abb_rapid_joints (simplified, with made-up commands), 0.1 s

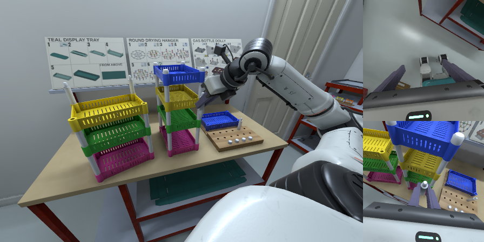R joints 112 107 -74 130 -101 89 39, 382 -506 320, 66 -24 -71, -34 -94 0, 18. L joints 101 36 -71 130 -66 103 -81, 281 117 232, 0 0 -100, 0 -100 0, 128. Torso joints 354. Base. Head -51 30. Camera 127 -70 529, 55 -67 -50, -77 -63 0
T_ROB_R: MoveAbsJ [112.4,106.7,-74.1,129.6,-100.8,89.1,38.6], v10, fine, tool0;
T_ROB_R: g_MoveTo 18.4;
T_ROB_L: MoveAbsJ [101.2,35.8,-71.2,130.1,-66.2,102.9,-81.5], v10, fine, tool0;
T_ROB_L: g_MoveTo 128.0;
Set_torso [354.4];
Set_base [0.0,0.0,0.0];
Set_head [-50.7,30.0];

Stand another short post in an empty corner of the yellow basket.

T_ROB_R: MoveAbsJ [112.0,96.8,-70.7,128.5,-99.6,93.1,44.5], v400, fine, tool0;
T_ROB_R: g_MoveTo 0.4;
T_ROB_L: MoveAbsJ [101.1,35.9,-71.2,130.1,-66.3,102.9,-81.5], v10, fine, tool0;
Set_base [0.2,0.1,0.0];
